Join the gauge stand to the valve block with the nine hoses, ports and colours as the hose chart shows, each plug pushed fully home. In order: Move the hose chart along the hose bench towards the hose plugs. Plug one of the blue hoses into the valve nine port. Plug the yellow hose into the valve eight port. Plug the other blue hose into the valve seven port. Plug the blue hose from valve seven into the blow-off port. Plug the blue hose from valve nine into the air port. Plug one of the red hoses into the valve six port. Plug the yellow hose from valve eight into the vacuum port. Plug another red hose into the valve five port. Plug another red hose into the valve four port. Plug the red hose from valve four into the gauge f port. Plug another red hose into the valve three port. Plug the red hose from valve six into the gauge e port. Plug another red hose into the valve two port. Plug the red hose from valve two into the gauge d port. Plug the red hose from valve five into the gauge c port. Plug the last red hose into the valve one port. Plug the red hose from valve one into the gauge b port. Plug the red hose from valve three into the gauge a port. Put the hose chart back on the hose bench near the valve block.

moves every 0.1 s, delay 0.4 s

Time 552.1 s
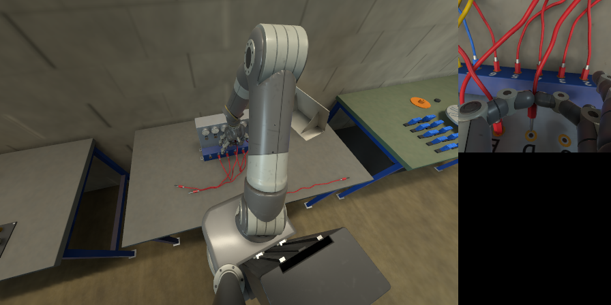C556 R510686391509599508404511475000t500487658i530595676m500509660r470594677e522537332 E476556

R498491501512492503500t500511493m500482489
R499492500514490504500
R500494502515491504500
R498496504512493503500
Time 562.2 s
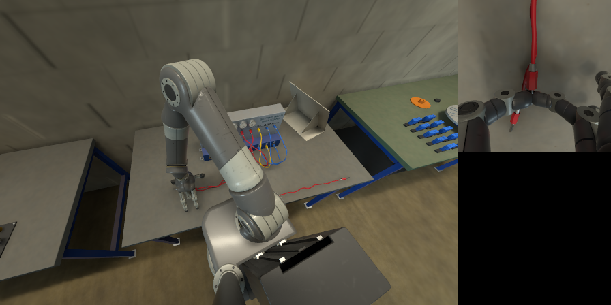C556 R444714327501600495520495402000t500484658i530599675m500504661r470600675e477552332 E476556

R517508485500494500500t500506497m500489493r500497501
R515511487500495500500t500505497m500490494
R511512490500496500500i500499500m500492494r500501500
R508510493t500504498m500492495
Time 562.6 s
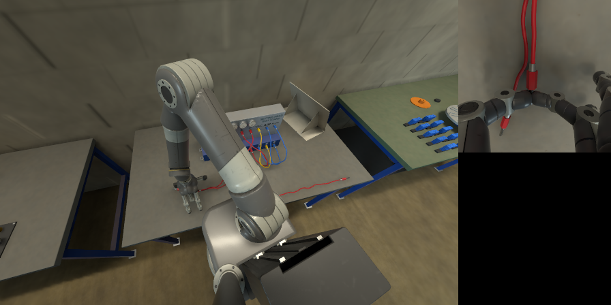C556 R449715323501600495526495403000t500484658i530595676m500504661r470594677e476551330 E476556

R506508496500498500500m500493495
R503505498i500501500
Rm500493496r500500499
R501503500502500500500i500501500r500501500
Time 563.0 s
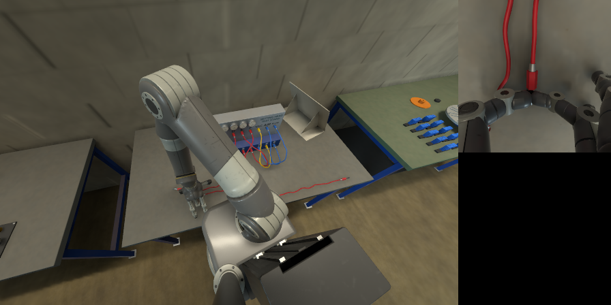C556 R454720318501600495532494406000t500484658i530594677m500504661r470593677e468552324 E476556

Rt500503498m500494496r500501499
Ri500500499r500501500
Rt500502499m500496498
Rt500501500i500499500m500499500
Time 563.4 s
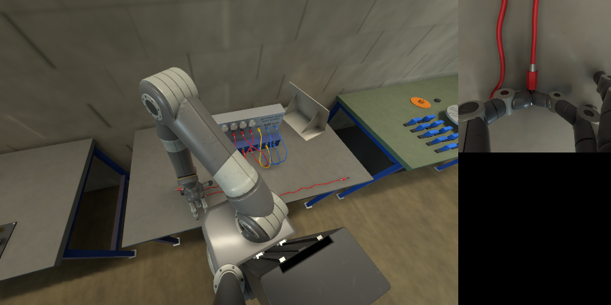C556 R455721317502600493533493406000t500484658i530596676m500504661r470596676e467554325 E476556

Rt500499500i500498501m500501500
Rt500497500i500500501m500503500r500498501
Rt500496500m500504500
Rt500494500i500504499m500509500r500503498
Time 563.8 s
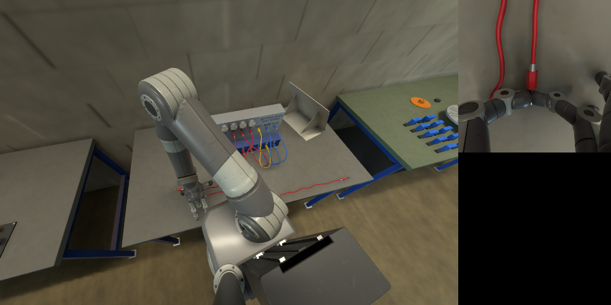C556 R456721317502600493533493406000t500484658i530598674m500504661r470598675e467554325 E476556

Rt500487500i500511494m500518499r500512493
Rt500487500i500522485m500518499r500515491
Rt500492499i500522484r500525482
Rt500499499i500517487r500517487
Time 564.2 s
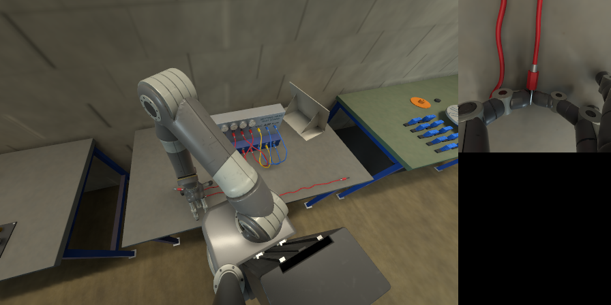C556 R456721317502600493533493406003t500481658i530599674m500507661r470598675e467554324 E476556

Ri500507494r500510492
Rr500503498
hold
hold
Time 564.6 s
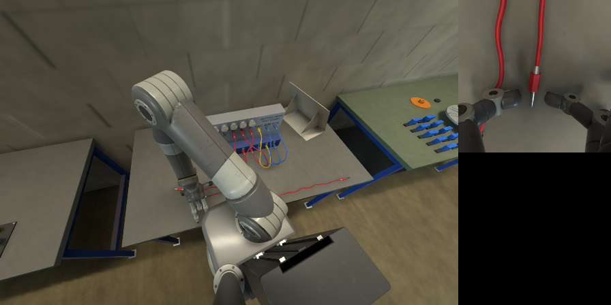C556 R456721317502600495533494406032t500470658i530621660m500525660r470618662e465554322 E476556

R500499500
R500497500
R500494500
R500488500
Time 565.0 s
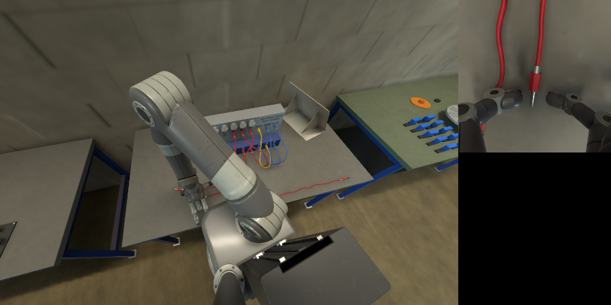C556 R456721317502600495534495406031t500471657i530624657m500526660r470625657e464554321 E476556

R500482500
R501477500r500500499
R501475500t500501500m500499499
R500477500t500502500i500498502m500496499r500499501
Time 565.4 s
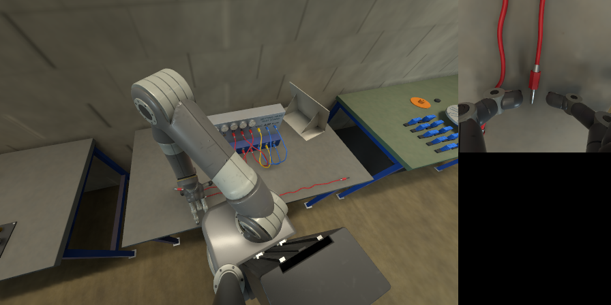C556 R456719317502600495533495406031t500471657i530624657m500526661r470624657e465553321 E476556

R500484500i500501500m500498500r500501499
R500493500t500501500m500499500
Rt500502499i500496503m500497498r500496503
Rt500500501i500499500m500499500r500501499
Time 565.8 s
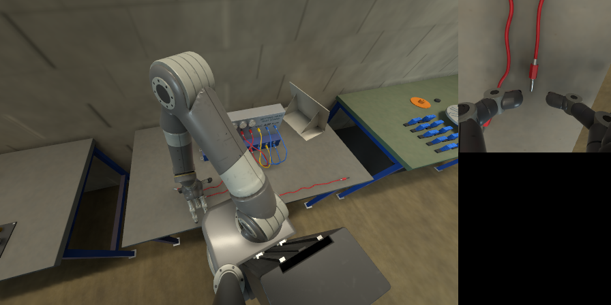C556 R456709317501600496534495406031t500472657i530624657m500526660r470624657e477545323 E476556

R500500500t500501500i500500499m500497499r500499501
R501499503i500506495m500500501r500502498
R504499511500502500500i500506495m500499500r500501500
R507500522500505499500t500502500m500500501r500502499
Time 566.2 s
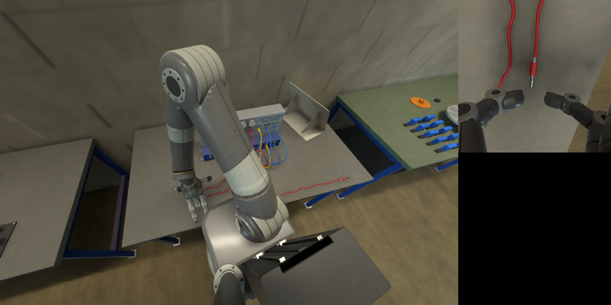C556 R456706317502600495533495406026t500473657i530621660m500523659r470623658e483542324 E476556

R512500532500507499500m500498500r500500501
R517499541500509499500t500503499i500497502m500496499r500494505
R523499549500511500500t500501500i500501499m500500501r500499500e530503522
R525499552500512500500r500502498
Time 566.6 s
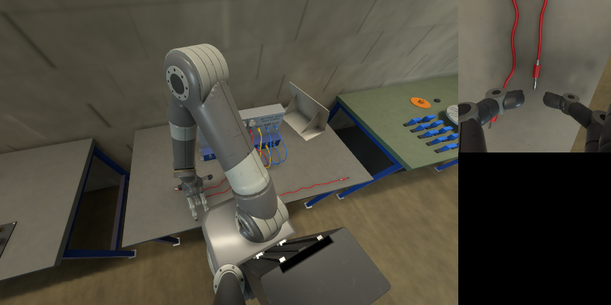C556 R457706321502600495531495405025t500474658i530623659m500522659r470625657e484542325 E476556

R525500547500511500500m500502501
R522500539501510501500i500501499
R518500531501508501500
R514500523500506500500
